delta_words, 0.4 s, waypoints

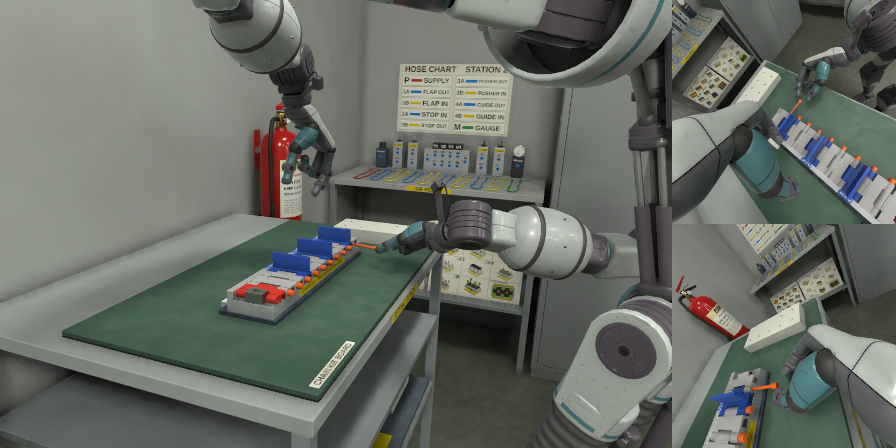R 128 367 1188, -85 43 31, 43 24 87, 12, tips 21 35 154, 23 81 155, 9 54 92. L -69 208 1149, -29 91 -28, -65 -41 -65, 46, tips 21 -13 154, 21 -103 155, 8 -55 93. Base. Camera 424, 0 25 97, 100 -2 0

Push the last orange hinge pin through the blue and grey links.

R left 6 up 2 near 19 ccw 4 tipleft 1 close 1t500500500i500500499m500500500 L right 0 tipaway 0 open 1t500500500i500500500m500500500 B500500500
